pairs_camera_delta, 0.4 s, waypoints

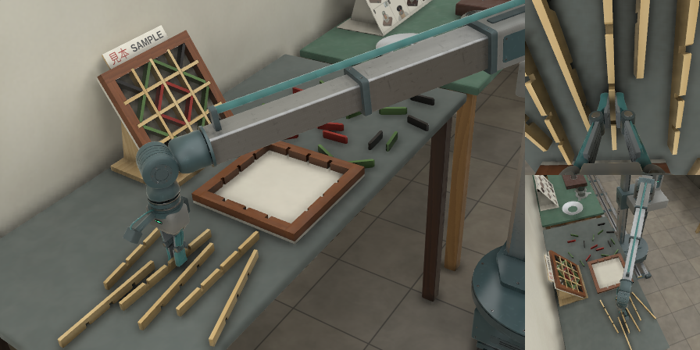R -178 169 1378, 9 82 56, -80 -28 54, 7. Camera 910, -9 -83 -56

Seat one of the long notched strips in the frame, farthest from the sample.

position x=+23 y=-56 z=-14 grip=-7
